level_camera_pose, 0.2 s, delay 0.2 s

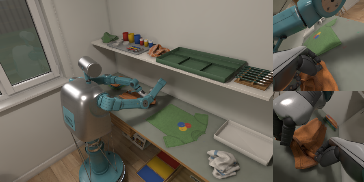R 76 1014 1489, 3 100 -4, -65 5 76, 0, tips 16 46 121, 20 59 125, 5 57 125. L -6 1010 1400, 4 100 -3, -86 5 51, 0, tips 14 -46 121, 22 -55 125, 1 -54 124. Base. Camera 1875, -5 52 85, 100 9 0
R519753622503600496435505576000t500500500i500500500m500500500 L498752600504600497414505551000t500500500i500500500m500500500 B500500500

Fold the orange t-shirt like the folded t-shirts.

R514744628505600493435508575000t505530483i499473487m500487494 L493741606508599492417511555000t506470482i497525487m503513493
